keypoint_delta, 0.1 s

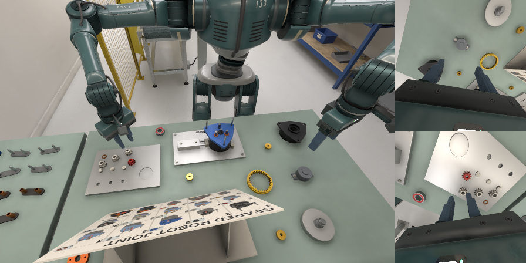R -263 512 394, 0 100 0, -63 0 -78, 28. L 365 419 322, 1 100 1, -88 1 -47, 73. Base. Camera 605, -1 76 65, 100 1 0

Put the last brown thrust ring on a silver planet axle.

R447513494502501498496500503 L500500500 B500500500
